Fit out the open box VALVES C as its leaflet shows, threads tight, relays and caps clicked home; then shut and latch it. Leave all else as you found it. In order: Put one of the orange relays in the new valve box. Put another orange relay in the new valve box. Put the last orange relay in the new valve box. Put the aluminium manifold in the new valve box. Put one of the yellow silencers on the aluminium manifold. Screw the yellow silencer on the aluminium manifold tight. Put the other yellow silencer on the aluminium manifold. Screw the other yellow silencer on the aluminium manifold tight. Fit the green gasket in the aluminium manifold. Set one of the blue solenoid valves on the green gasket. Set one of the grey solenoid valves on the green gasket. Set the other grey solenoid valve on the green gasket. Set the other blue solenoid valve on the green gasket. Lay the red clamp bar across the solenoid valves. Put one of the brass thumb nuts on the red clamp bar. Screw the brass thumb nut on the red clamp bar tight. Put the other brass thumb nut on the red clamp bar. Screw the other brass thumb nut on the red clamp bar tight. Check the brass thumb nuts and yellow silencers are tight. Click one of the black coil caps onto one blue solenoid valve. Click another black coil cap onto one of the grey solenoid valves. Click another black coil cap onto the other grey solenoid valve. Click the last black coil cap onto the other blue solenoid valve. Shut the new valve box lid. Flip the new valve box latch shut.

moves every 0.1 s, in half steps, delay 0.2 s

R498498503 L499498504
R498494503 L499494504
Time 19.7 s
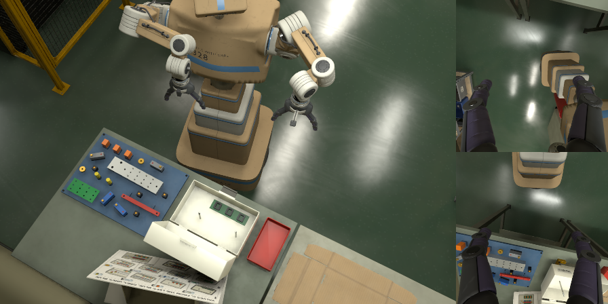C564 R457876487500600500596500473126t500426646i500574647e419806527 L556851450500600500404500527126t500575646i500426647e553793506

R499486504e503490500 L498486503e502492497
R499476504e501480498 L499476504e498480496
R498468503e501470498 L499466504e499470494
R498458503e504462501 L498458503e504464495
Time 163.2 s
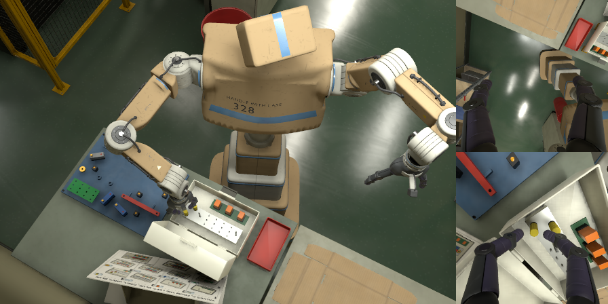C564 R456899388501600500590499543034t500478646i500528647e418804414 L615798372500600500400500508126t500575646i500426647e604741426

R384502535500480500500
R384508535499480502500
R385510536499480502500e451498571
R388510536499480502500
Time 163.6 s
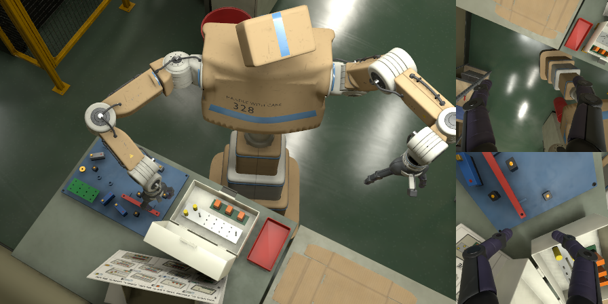C564 R431898395501600500583499555064t500460646i500540646e403802428 L615798372500600500400500508126t500575646i500426647e604741426

R389508534499478502500
R389508534502478501500
R388510533500480503500
R388510533499480502500
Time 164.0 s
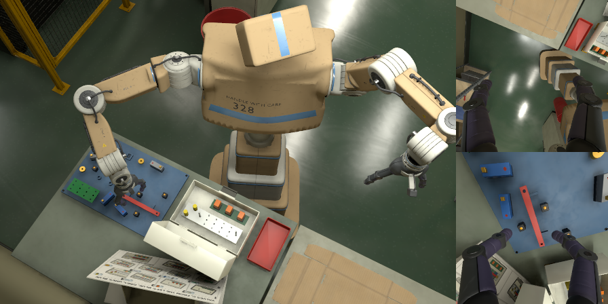C564 R406901402501600500573499568064t500460646i500540646e392802445 L615798372500600500400500508126t500575646i500426647e604741426

R386510534499478502500
R388510536499478502500
R389510534499480502500
R396510532500480503500e506524485
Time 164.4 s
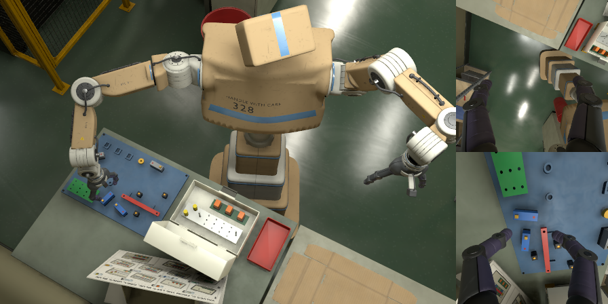C564 R380904409501600500562499579064t500460646i500540646e389804454 L615798372500600500400500508126t500575646i500426647e604741426

R402510531500482503500e510530470 Le502502497
R429514521499486502500
R459518511498490503500
R485514506
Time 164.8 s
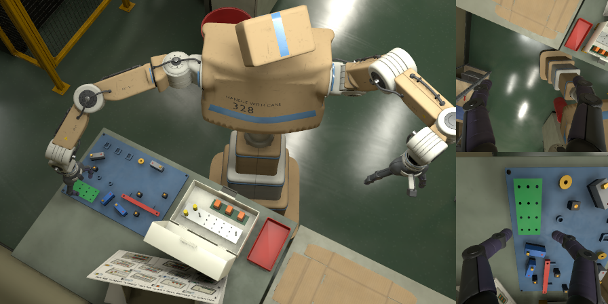C564 R357907416501600500551499586064t500460646i500540646e390809452 L615798372500600500400500508126t500575646i500426647e605741426

R498504503
hold
hold
hold
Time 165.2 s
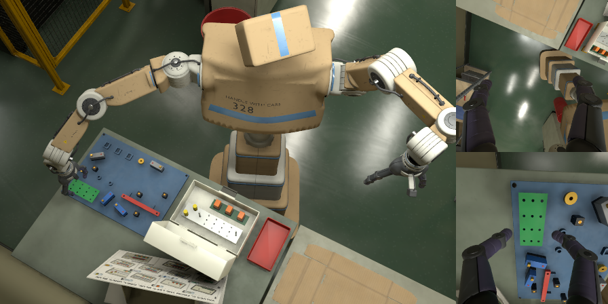C564 R353910417500600499548500588064t500460646i500540646e392812448 L615798372500600500400500508126t500575646i500426647e604741426

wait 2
R506494502
hold
R505496504
hold
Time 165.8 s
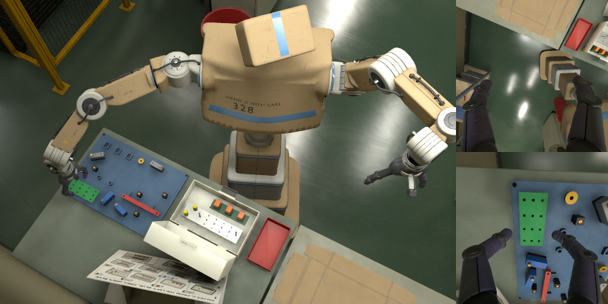C564 R353910417500600499548500588064t500460646i500540646e391812449 L615798372500600500400500508126t500575646i500426647e604741426

hold
R503518502
R503542502502500501500
R504548501
